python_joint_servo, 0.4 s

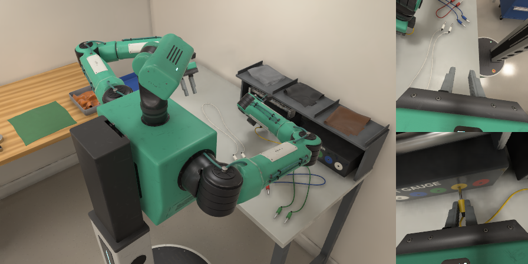R joints 78 3 -95 77 43 -76 85, 693 101 891, 58 -2 -82, -3 -100 0, 13. L joints 100 82 -95 119 127 -78 -65, 435 319 1070, -11 -58 -80, -99 17 1, 29. Torso joints 642. Base. Camera -351 -667 1891, 49 59 -64, 76 -64 0
right.servo_j([1.358, 0.046, -1.654, 1.352, 0.759, -1.333, 1.480])
right.gripper.move(0.013)
left.servo_j([1.745, 1.426, -1.653, 2.068, 2.208, -1.362, -1.137])
left.gripper.move(0.029)
torso.move(0.642)
base.move(0.000, 0.000, 0.000)

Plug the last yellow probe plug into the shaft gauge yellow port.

right.servo_j([1.371, 0.043, -1.667, 1.341, 0.775, -1.321, 1.481])
right.gripper.move(0.000)
